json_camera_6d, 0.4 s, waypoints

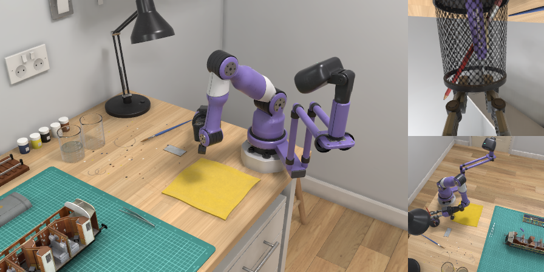R 15 -80 1470, 12 -33 94, -99 -6 11, 19. Camera 807, 0 -85 -52
{"arm": {"position": [0.015, -0.080, 1.470], "rotation": [-0.022, 0.941, 0.337, -0.993, -0.061, 0.106], "gripper": 0.019}}

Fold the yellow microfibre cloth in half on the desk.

{"arm": {"position": [0.017, -0.102, 1.431], "rotation": [0.066, 0.992, 0.110, -0.991, 0.052, 0.122], "gripper": 0.027}}
